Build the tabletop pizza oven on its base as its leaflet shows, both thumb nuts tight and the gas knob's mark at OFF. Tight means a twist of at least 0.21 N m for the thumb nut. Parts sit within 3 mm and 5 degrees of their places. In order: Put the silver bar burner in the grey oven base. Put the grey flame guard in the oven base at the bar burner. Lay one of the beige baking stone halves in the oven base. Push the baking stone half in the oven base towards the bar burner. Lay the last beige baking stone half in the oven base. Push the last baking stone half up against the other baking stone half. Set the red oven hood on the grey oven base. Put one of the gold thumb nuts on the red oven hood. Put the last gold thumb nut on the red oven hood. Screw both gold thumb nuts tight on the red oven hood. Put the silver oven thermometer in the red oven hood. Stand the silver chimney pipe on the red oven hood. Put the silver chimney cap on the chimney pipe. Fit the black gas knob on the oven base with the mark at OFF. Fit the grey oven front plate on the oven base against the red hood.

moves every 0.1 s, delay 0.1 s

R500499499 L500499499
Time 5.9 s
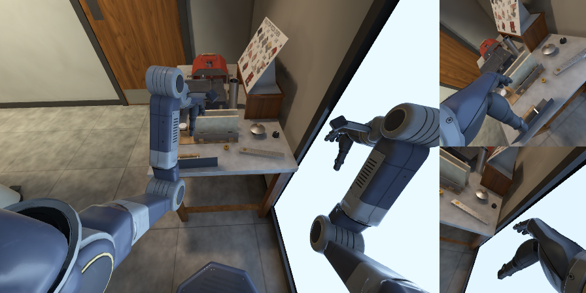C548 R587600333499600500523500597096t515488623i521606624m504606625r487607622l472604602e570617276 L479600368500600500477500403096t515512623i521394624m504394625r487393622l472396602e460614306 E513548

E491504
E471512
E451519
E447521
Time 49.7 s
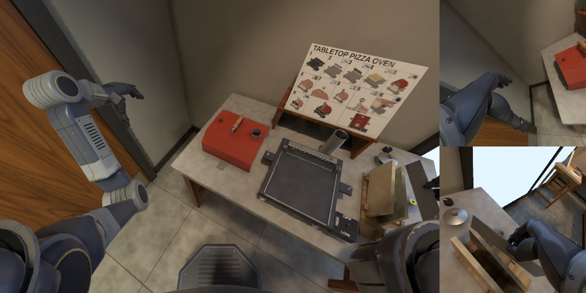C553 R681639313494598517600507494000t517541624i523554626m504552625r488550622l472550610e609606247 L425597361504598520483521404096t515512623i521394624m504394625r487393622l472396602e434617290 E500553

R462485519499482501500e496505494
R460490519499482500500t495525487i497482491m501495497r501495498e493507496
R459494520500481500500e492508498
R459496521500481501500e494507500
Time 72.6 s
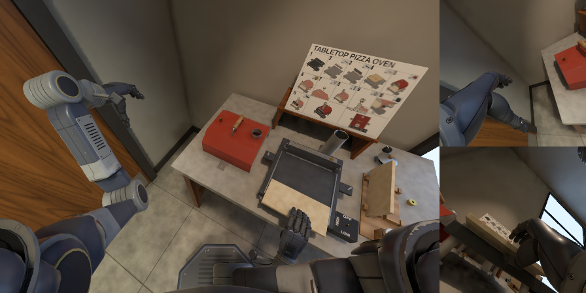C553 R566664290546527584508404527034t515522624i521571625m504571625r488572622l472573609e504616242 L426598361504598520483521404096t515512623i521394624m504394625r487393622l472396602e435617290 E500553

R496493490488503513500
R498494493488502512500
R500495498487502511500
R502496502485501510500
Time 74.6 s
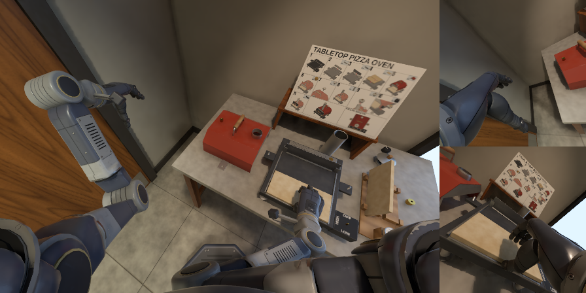C553 R578661309520591537545458579055t514501624i521571625m504571625r488572622l472573609e493603243 L427598362505598521483521404096t515512623i521394624m504394625r487393622l472396602e437617292 E500553

R516512527501499500500t503535498e517523499
R517513530502499499500t503544496e520525497
R518513533502498498500t503553495e522526494
R518513533502497496500t504565493e524526492
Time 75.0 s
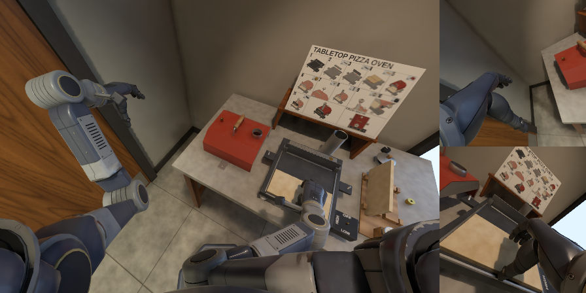C553 R582661315515594531550466579076t513481620i521571625m504571625r488572622l472573609e497608251 L427597362504598521483521404096t515512623i521394624m504394625r487393622l472396602e437617293 E500553

R518512535503496495500t505573493e525526489
R518508535504497495500t504576496e525525488
R513505527503498497500t503530490e521519490
R508498517502499499500t499488504e517513495
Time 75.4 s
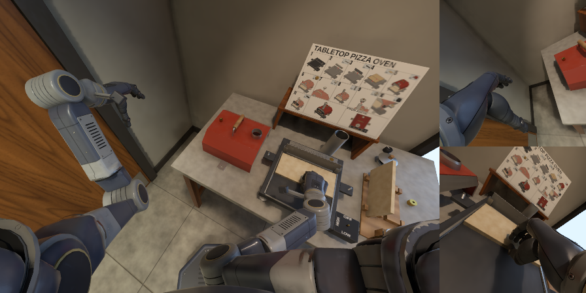C554 R587665324516594530547466582007t517549615i521571625m504571625r488572622l472573609e503616247 L426598361504598520483520404096t515512623i521394624m504394625r487393622l472396602e434617289 E500553

R507497513501500500500t498476509e518513500
R508498512500500500500t498476507e517512502
R505502508t498479505e511508502
R503506503499500501500t498481504e504503501
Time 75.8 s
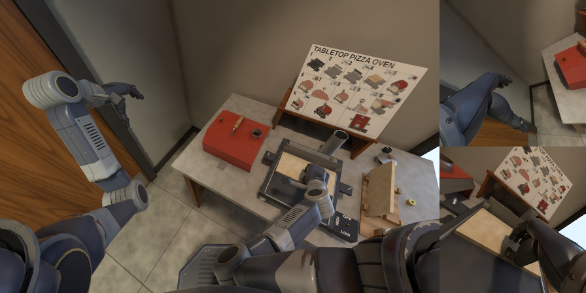C553 R591662331516594531547465581025t516532622i521571625m504571625r488572622l472573609e510621250 L426598361504598520483521404096t515512623i521394624m504394625r487393622l472396602e435617291 E500553

Rt498482503e501501500
Rt498481503
R499506497t498480503
R496495491t498479503e498499489
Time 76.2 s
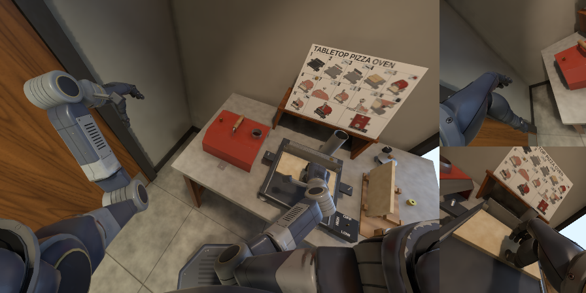C553 R590661330516594530547466581029t516527624i521571625m504571625r488572622l472573609e510621249 L426598361504598520483521404096t515512623i521394624m504394625r487393622l472396602e435617290 E500553

R494481485t498478502e497499483
R501468486499504501500t499484501e499500490
R510463489500509503500t500506499e505503500
R522473492500513505500t501512499e516510506
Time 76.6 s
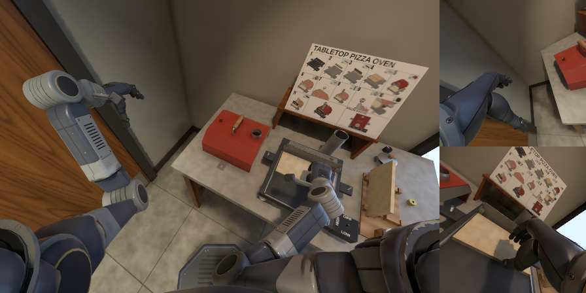C553 R591650326516594529552467579047t514509625i521571625m504571625r488572622l472573609e510621245 L426597361504598520483521404096t515512623i521394624m504394625r487393622l472396602e435617290 E500553

R532485494499516506500t501513499e528516507
R536494496499517506500e537519504
R537499496500517506500e545520497
R537502496500516505500e557520488
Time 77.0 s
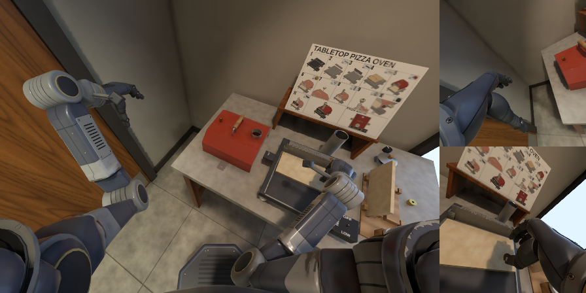C553 R605646324514596524573474563035t515522625i521571625m504571625r488572622l472573609e526629246 L426598361504598520483521404096t515512623i521394624m504394625r487393622l472396602e434617290 E500553

R536503495500516505500e569516480
R535504494499517506500e575509478
R536503494500517506500
R537501496500517505500
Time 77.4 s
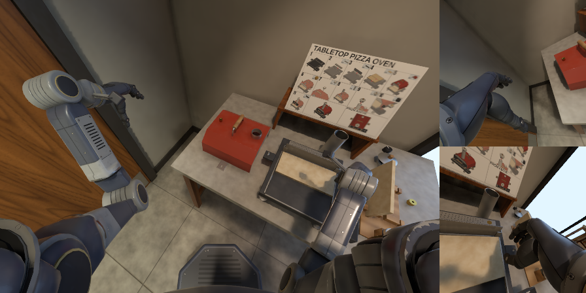C553 R623648322511598519590482540034t515522625i521571625m504571625r488572622l472573609e556634238 L426597361504598520483521404096t515512623i521394624m504394625r487393622l472396602e434617290 E500553

R536500496500517505500e552493503
R535498496500517505500e544491509
R535497496500516506500
R536496496500516506500
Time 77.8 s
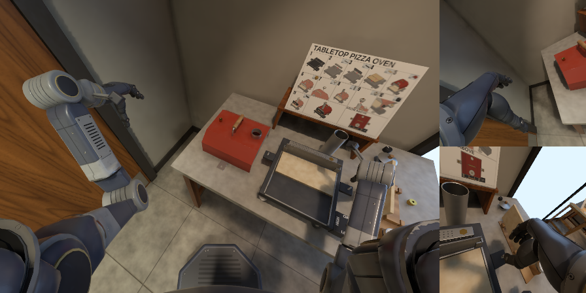C553 R637647321508598517598489519034t515522625i521571625m504571625r488572622l472573609e577629240 L426597361504598520483521404096t515512623i521394624m504394625r487393622l472396602e434617290 E500553

R536496496499517505500
R535496495499517505500
R535497494500516505500
R535500494500516505500e526482514
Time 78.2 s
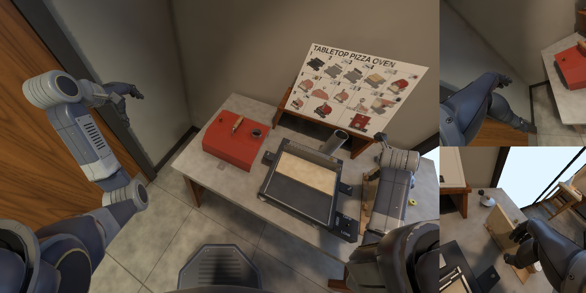C553 R655646319502599514600499490034t515522625i521571625m504571625r488572622l472573609e590623247 L426597361504598520483521404096t515512623i521394624m504394625r487393622l472396602e434617290 E500553

R535504494500516505500e525481515
R531508495499515504500e520483516
R525512497499513504500
R517512499500510503500
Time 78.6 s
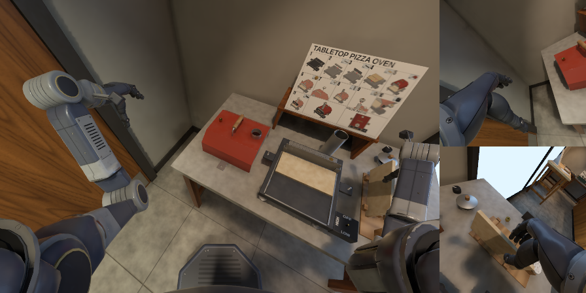C553 R668651317498599513595506469034t515522625i521571625m504571625r488572622l472573609e599615254 L426597361504598520483521404096t515512623i521394624m504394625r487393622l472396602e434617290 E500553

R510509499500507502500
R504505499500504501500
hold
hold
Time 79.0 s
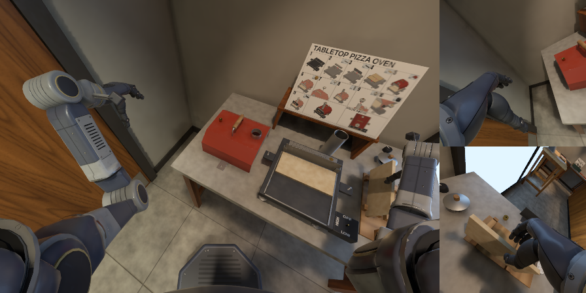C553 R670653317497599513593508464034t515522625i521571625m504571625r488572622l472573609e601613256 L426597361504598520483521404096t515512623i521394624m504394625r487393622l472396602e434617290 E500553

hold
R499508500500500499500
R499517501
R499520502500501499500
R500517502
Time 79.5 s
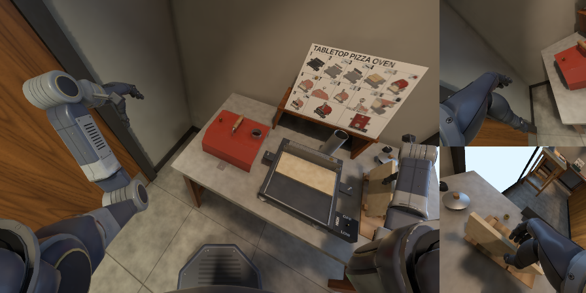C553 R670659318498599513593506464034t515522625i521571625m504571625r488572622l472573609e600614257 L426597361504598520483521404096t515512623i521394624m504394625r487393622l472396602e434617290 E500553

R499510501
R499502500501500499500
R499499499
hold
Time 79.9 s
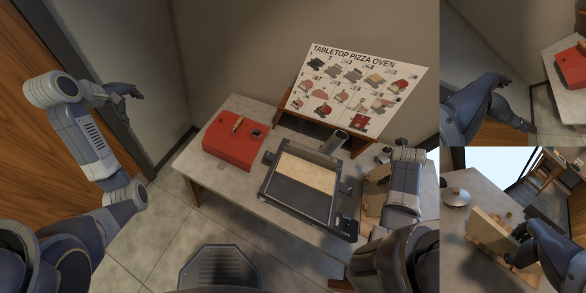C553 R670662319499599514593506463034t515522625i521571625m504571625r488572622l472573609e599615257 L426597361504598520483521404096t515512623i521394624m504394625r487393622l472396602e434617290 E500553

Rt500504500i500495500m500496500r500495500l500496500
Rt500505500m500495500l500495500
Rt500505500i500494500m500495500r500494500l500495500
Rt500505500i500494500m500495500r500494500l500495500
